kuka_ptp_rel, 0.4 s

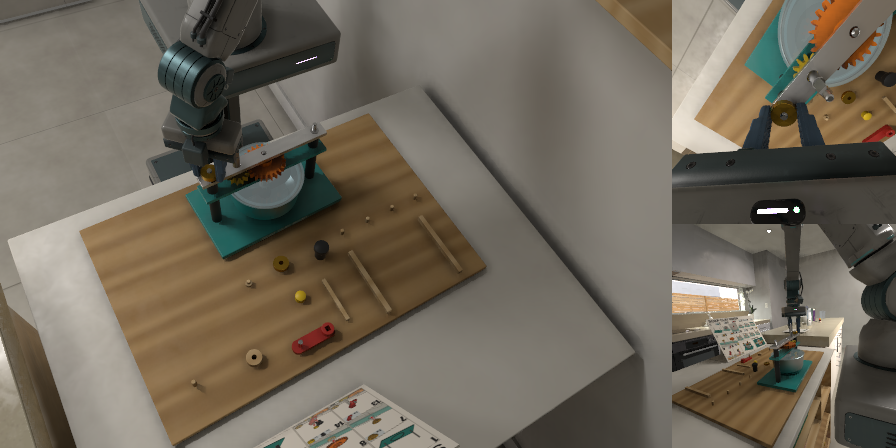R joints -23 30 -62 125 38 47 159, 407 -186 187, 0 0 -100, 68 74 0, 29. Torso joints 579. Base. Camera 927 -333 954, -38 33 -87, 50 86 11

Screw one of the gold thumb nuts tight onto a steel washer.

PTP_REL {A1 0.03, A2 0.04, A3 0.00, A4 -0.04, A5 0.03, A6 0.04, A7 0.08}
GRIP(38.9)
